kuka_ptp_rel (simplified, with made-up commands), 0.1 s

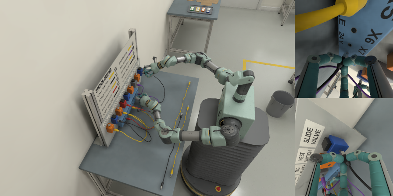R joints 83 49 -76 91 70 -65 -120, 721 -295 173, 79 9 -61, -60 -7 -79, 11, tips 0 -9 132, 14 7 132, -13 7 132. L joints 71 9 -86 72 27 -37 -59, 721 -110 58, 75 -53 -39, 65 49 58, 9, tips 0 6 129, 14 -7 133, -14 -6 133. Torso joints 281. Base. Camera 265 911 1299, 23 -62 -75, -95 -31 -3

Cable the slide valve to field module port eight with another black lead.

R: PTP_REL {A1 -0.01, A2 -0.02, A3 0.01, A4 -0.15, A5 0.05, A6 0.08, A7 -0.16}
R: GRIP(0.0)
L: PTP_REL {A1 0.00, A2 -0.03, A3 -0.02, A4 -0.10, A5 0.03, A6 0.09, A7 -0.05}
L: GRIP(0.0)
